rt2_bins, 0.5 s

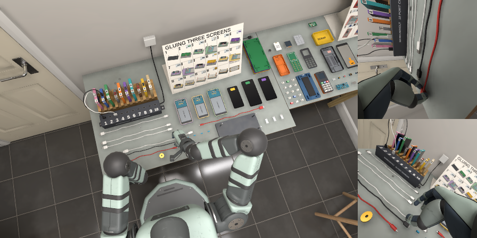R 422 -101 114, -1 24 -97, 100 0 -1, 14, tips 12 20 104, 13 59 105, 6 36 63, -8 34 55. L 405 241 12, -1 59 -81, -100 -2 0, 5, tips 13 -26 104, 13 -50 106, 6 -37 55, -8 -34 49. Base. Camera 230 -40 1253, 25 -9 -96, -28 -96 2

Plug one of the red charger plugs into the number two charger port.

0 128 128 128 128 128 128 211 128 128 128 128 128 128 128 128 128 128 128 128 128 128 137 128 128 128 255 128 128 128 128 128 128 128 128 127 128 127 127 128 128 128
